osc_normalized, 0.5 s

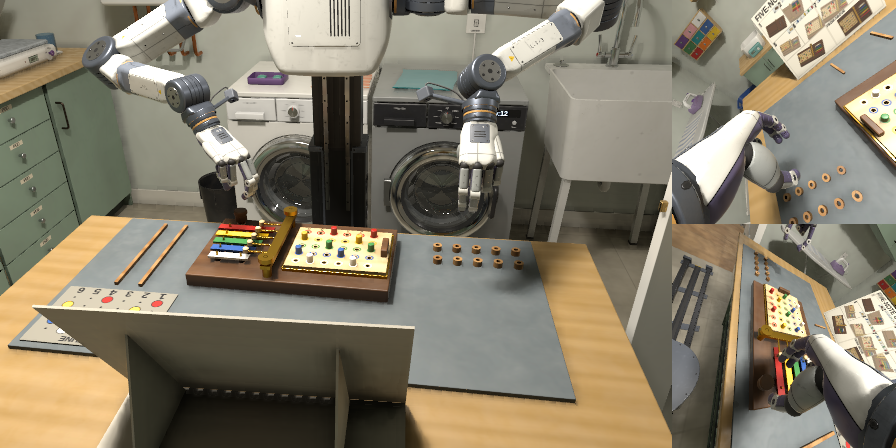R 339 -169 973, 0 1 -100, 54 84 0, 50, tips 15 14 124, 24 80 125, 6 79 125, -10 40 66, -21 39 59. L 452 302 1023, 0 0 -100, -100 3 0, 50, tips 15 -14 124, 24 -80 126, 6 -79 125, -10 -40 66, -21 -39 60. Base. Camera 1418 181 1490, -87 -11 -48, -12 99 -2

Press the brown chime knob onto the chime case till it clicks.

[-0.188, -0.148, 0.241, 0.000, 0.000, 0.000, -0.04, 0.000, 0.000, 0.000, 0.000, 0.000, 0.000, 0.000, 0.000, 0.000, 0.000, 0.000, 0.000, 0.000, 0.000, 0.000, 0.000, 0.000, 0.000, 0.000, 0.000, 0.000, -0.04, 0.000, 0.000, 0.000, 0.000, 0.000, 0.000, 0.000, 0.000, 0.000, 0.000, 0.000, 0.000, 0.000, 0.000, 0.000, 0.000, 0.000, 0.000]
